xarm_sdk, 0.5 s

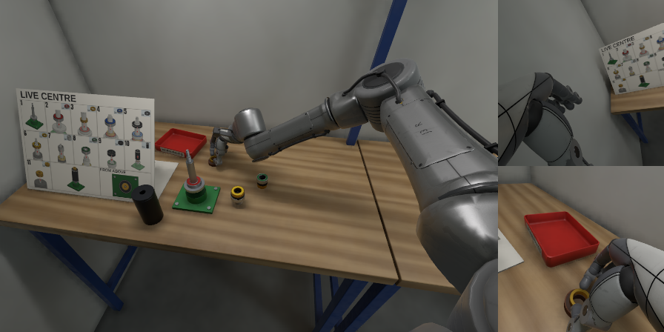R 780 -134 21, 0 39 -92, 100 0 0, 12, tips 16 30 122, 18 70 123, 7 47 79, -11 44 71. L 460 524 501, 0 0 -100, -100 0 0, 104, tips 9 10 133, 25 -112 135, 7 -113 135, -11 -113 131. Base. Head -20 41. Camera 134 -27 558, 70 -26 -66, -34 -94 0
right.set_servo_cartesian([780.0, -133.8, 20.7, 179.9, -23.1, 89.9])
right.set_gripper_position(101)
right.move_thumb(16.3, 30.3, 122.1)
right.move_index(17.9, 70.4, 123.5)
right.move_middle(6.9, 47.2, 79.4)
right.move_ring(-10.7, 43.6, 70.7)
left.set_servo_cartesian([459.9, 523.5, 500.7, 179.9, -0.1, -90.0])
left.set_gripper_position(850)
left.move_thumb(8.8, 9.9, 133.1)
left.move_index(24.9, -112.5, 134.8)
left.move_middle(6.5, -112.6, 135.3)
left.move_ring(-11.4, -113.2, 131.3)
base.move(0.0, 0.0, 0.0)
head.move(-20.1, 41.5)

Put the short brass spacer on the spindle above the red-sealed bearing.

right.set_servo_cartesian([780.4, -132.5, 28.8, 180.0, -23.1, 89.9])
right.set_gripper_position(0)
right.move_thumb(16.3, 35.3, 121.1)
right.move_index(18.9, 65.4, 121.5)
right.move_middle(6.9, 47.3, 73.3)
right.move_ring(-10.7, 43.6, 64.6)
left.set_servo_cartesian([460.1, 523.5, 500.6, 179.8, -0.1, -90.0])
base.move(0.0, -0.1, 0.0)
